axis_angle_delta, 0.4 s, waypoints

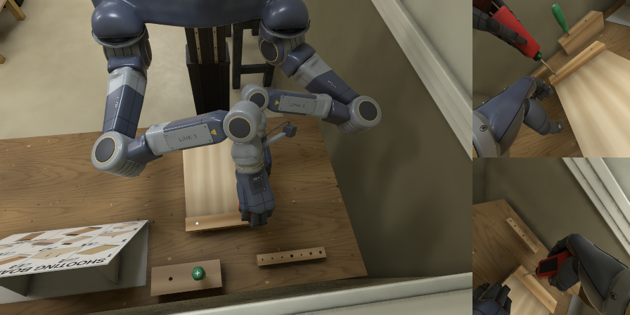R 503 88 229, 0 -7 -100, 97 26 -2, 33, tips -2 20 122, 19 66 124, 5 70 125, -13 76 122, -28 65 110. L 363 99 123, 0 0 -100, -100 0 0, 64, tips 15 -7 124, 21 -86 125, 5 -86 125, -12 -86 122, -27 -88 109. Base. Camera 669 5 819, -46 7 -89, 11 99 2

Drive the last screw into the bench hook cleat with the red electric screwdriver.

right position: -0.1 -0.1 -0.5; rotation: -0.26 0.94 -0.22 0.3; gripper: 1.9; thumb: 1.5 4.6 -1.7; index: 0.1 -2.3 -0.9; middle: 0.0 -1.6 -0.5; ring: 0.0 -0.7 -0.1; little: 0.0 0.0 0.0
left position: 0.0 0.0 0.0; rotation: -0.50 0.86 0.05 0.1; gripper: 6.4; thumb: 0.0 0.0 0.0; middle: 0.0 0.0 0.0; ring: 0.0 0.0 0.0
base: 0.0 0.0 0.0
